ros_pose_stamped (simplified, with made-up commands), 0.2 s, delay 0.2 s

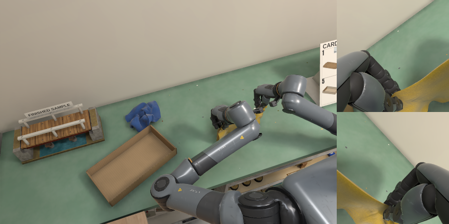R 519 -132 122, 0 0 -100, 99 16 0, 0, tips 17 38 125, 24 52 125, 6 52 126, -13 48 121. L 499 60 123, -1 0 -100, -100 -5 1, 0, tips 16 -35 124, 24 -50 125, 6 -49 125, -13 -48 121. Camera -50 464 1027, 60 -19 -77, -38 -92 -7
right_pose: {position: {x: 0.5189, y: -0.1317, z: 0.1223}, orientation: {x: -0.648, y: -0.761, z: 0.002, w: 0.001}}
right_gripper: {position: 0.0000}
right_thumb: {thumb_x: 0.0169, thumb_y: 0.0378, thumb_z: 0.1247}
right_index: {index_x: 0.0239, index_y: 0.0518, index_z: 0.1252}
right_middle: {middle_x: 0.0056, middle_y: 0.0522, middle_z: 0.1257}
right_ring: {ring_x: -0.0126, ring_y: 0.0475, ring_z: 0.1213}
left_pose: {position: {x: 0.4988, y: 0.0602, z: 0.1229}, orientation: {x: 0.726, y: -0.688, z: -0.005, w: 0.003}}
left_gripper: {position: 0.0000}
left_thumb: {thumb_x: 0.0158, thumb_y: -0.0347, thumb_z: 0.1243}
left_index: {index_x: 0.0237, index_y: -0.0499, index_z: 0.1246}
left_middle: {middle_x: 0.0056, middle_y: -0.0489, middle_z: 0.1252}
left_ring: {ring_x: -0.0126, ring_y: -0.0477, ring_z: 0.1212}

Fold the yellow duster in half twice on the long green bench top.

right_pose: {position: {x: 0.5192, y: -0.1346, z: 0.1471}, orientation: {x: -0.652, y: -0.759, z: 0.000, w: -0.002}}
right_thumb: {thumb_x: 0.0186, thumb_y: 0.0578, thumb_z: 0.1177}
right_index: {index_x: 0.0228, index_y: 0.0413, index_z: 0.1210}
right_middle: {middle_x: 0.0056, middle_y: 0.0452, middle_z: 0.1225}
right_ring: {ring_x: -0.0121, ring_y: 0.0475, ring_z: 0.1213}
left_pose: {position: {x: 0.4984, y: 0.0629, z: 0.1471}, orientation: {x: 0.726, y: -0.688, z: -0.002, w: 0.000}}
left_thumb: {thumb_x: 0.0182, thumb_y: -0.0548, thumb_z: 0.1177}
left_index: {index_x: 0.0227, index_y: -0.0386, index_z: 0.1197}
left_middle: {middle_x: 0.0056, middle_y: -0.0426, middle_z: 0.1220}
left_ring: {ring_x: -0.0131, ring_y: -0.0476, ring_z: 0.1212}
